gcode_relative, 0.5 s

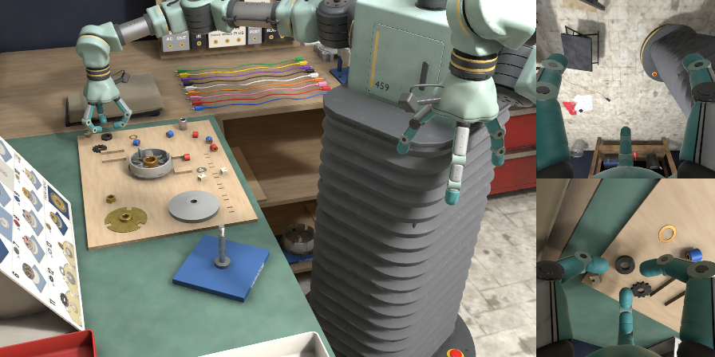R 389 -709 820, 0 1 -100, 34 94 0, 41, tips 0 -31 135, 23 14 132, -23 14 132. L 403 269 1133, 0 0 -100, 0 -100 0, 142, tips 0 82 147, 71 -41 147, -71 -41 147. Base. Camera 1159 589 1601, -62 -57 -54, -68 73 2

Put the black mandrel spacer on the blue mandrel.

T1 G91 G1 X-0.2 Y-0.7 Z-0.2 A0.0 B0.2 C0.1 S41.0
T1 M100 (thumb) 0.0 1.0 -0.1
T1 M100 (index) 0.4 0.1 0.0
T1 M100 (middle) -0.5 0.0 0.0
T2 G91 G1 X-0.3 Y0.2 Z0.1
